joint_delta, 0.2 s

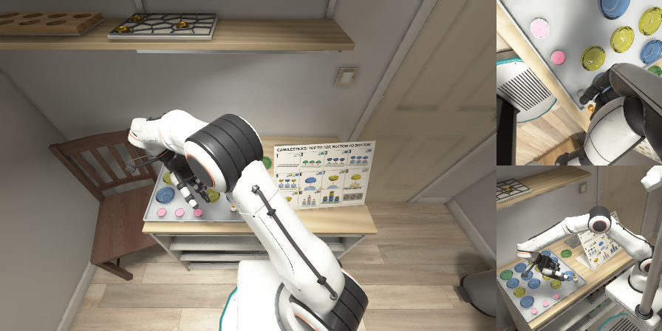R joints -48 41 80 -48 110 -3, 381 330 185, -70 -55 -46, 62 -13 -78, 70, tips 21 4 177, 21 128 178, 9 62 105, -14 57 93, -31 56 84. Torso joints 586. Base. Head 0 50. Camera 18 159 828, 64 0 -77, 0 -100 0

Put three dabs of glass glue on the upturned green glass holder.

R484490524507472460499t500500500i500500500m500500500r500500500l500500500 B500500500
